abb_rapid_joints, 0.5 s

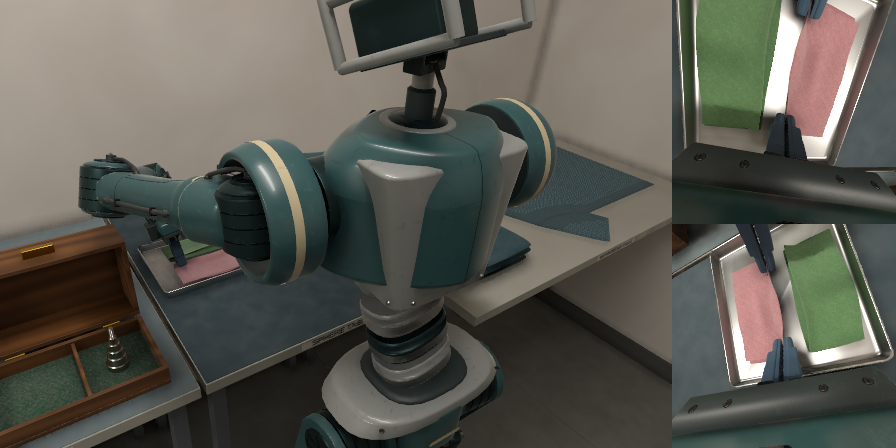R joints 66 -3 -79 32 -80 67 -62, 550 72 26, -14 53 -84, 99 0 -17, 2. L joints 79 27 -107 55 -71 71 -66, 547 203 22, -17 -17 -97, -99 1 17, 2. Torso joints 475. Base. Camera -458 453 718, 71 -48 -51, -54 -84 5
T_ROB_R: MoveAbsJ [66.1,-2.9,-78.7,32.5,-79.5,67.3,-62.0], vmax, fine, tool0;
T_ROB_R: g_MoveTo 2.3;
T_ROB_L: MoveAbsJ [79.3,26.9,-107.1,54.6,-70.9,71.2,-66.4], vmax, fine, tool0;
T_ROB_L: g_MoveTo 2.4;
Set_torso [475.0];
Set_base [0.0,0.0,0.0];

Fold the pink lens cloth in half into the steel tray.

T_ROB_R: MoveAbsJ [66.7,-3.2,-78.5,31.8,-79.3,67.9,-62.2], vmax, fine, tool0;
T_ROB_R: g_MoveTo 20.2;
T_ROB_L: MoveAbsJ [79.7,26.5,-106.8,53.8,-70.7,71.9,-66.7], vmax, fine, tool0;
T_ROB_L: g_MoveTo 20.2;
Set_base [-0.2,0.0,0.0];
